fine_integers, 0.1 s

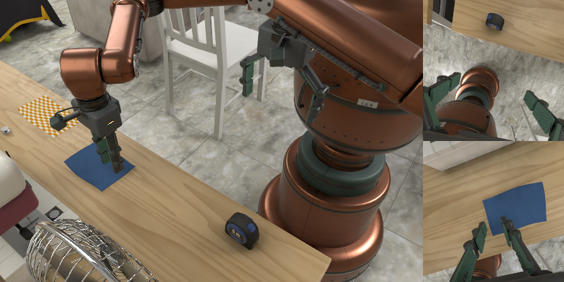R 650 -388 810, 0 0 -100, -7 -100 0, 36. L 425 -75 983, 0 0 -100, 0 -100 0, 138. Camera 971 173 1466, -56 -43 -71, -61 80 -1
65019,-38850,80987,31361,-1081,-71,3550,42548,-7482,98337,-31407,6,16,13800

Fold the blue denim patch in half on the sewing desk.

65001,-38812,78524,31364,-1079,-28,3551,42554,-7482,98342,-31410,7,8,13800
